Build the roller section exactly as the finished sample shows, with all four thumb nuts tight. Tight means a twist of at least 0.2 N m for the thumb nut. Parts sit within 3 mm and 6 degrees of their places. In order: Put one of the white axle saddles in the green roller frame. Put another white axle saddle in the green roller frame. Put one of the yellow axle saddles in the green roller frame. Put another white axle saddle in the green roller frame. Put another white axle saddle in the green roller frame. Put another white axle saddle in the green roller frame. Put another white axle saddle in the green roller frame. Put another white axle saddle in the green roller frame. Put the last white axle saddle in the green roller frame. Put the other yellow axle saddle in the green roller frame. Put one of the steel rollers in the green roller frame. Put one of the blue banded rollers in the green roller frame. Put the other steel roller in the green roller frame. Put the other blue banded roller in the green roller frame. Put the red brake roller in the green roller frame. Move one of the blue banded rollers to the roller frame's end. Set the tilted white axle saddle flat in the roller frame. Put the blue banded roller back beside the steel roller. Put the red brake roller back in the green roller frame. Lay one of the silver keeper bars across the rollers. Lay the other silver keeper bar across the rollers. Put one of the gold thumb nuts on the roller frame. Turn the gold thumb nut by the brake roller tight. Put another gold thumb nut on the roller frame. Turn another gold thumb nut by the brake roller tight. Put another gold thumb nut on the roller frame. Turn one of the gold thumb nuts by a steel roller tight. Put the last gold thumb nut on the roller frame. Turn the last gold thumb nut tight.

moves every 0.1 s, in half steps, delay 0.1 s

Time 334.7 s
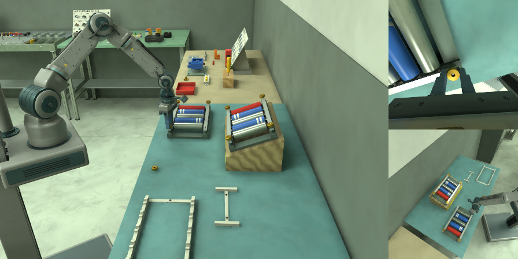C528 R462687611500600500458500409025e398567602

R498500499500622500500
R500502500500622500500e475532537
R501502498499620502500
R499500497500618500500
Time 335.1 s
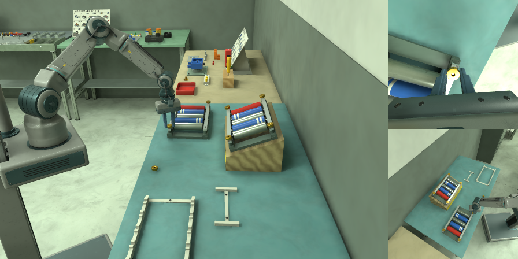C528 R462686611500600500403500477024e393572609

R499502497500604500500
R498502499500586500500
R499502502500566500500e486522520
R500502500500550500500
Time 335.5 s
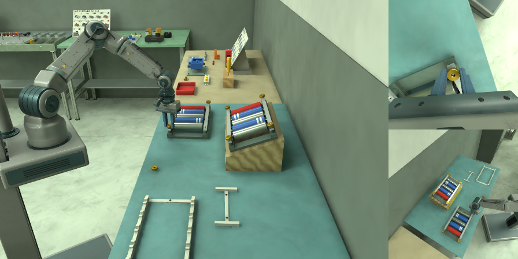C528 R462686611500600500411500545024e390577614

R498502499500530500500
hold
hold
R500502500499524502500
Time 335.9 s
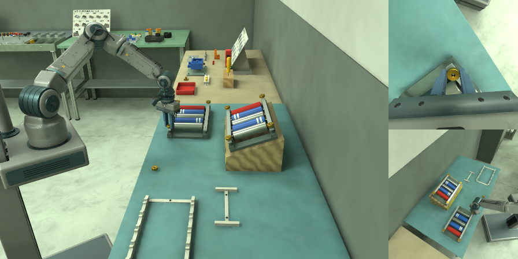C528 R462686611500600500420500560025e388580617

R500502500499546502500
R500502500500536500500
hold
hold
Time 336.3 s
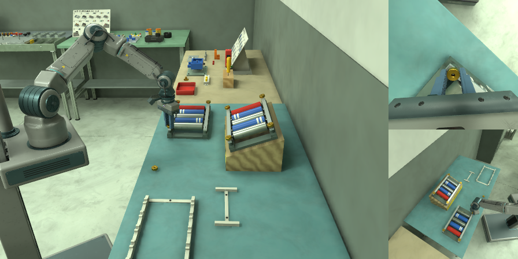C528 R462687611500600500435500576025e388581618

R498502499500526500500
R498502499500546500500
R500502500500534500500
hold
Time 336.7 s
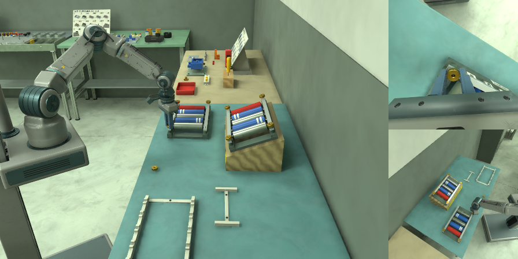C528 R462687611500600500452500587024e387582618

hold
R500500500500526500500
R502500501500546500500e492518512
R502500501500536500500
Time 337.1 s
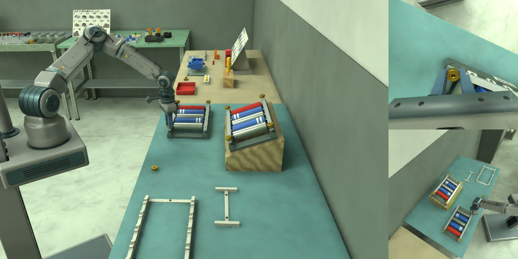C528 R462687611500600500463500593025e386583619

hold
R500500500500504500500
hold
hold
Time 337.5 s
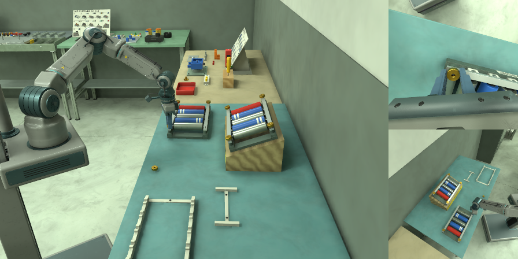C528 R462687611500600500473500596025e386585620

R500500500500502500515
R500500500500502500513
hold
hold
